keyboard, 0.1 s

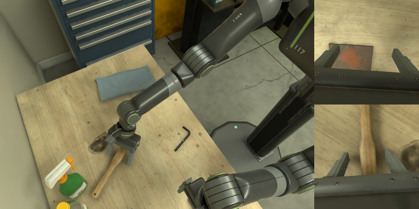R -137 867 282, -23 87 -44, -89 0 45, 75. L 105 721 82, -17 99 -4, -48 -5 87, 110. Camera 892, 0 86 51, 100 0 0

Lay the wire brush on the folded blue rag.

-
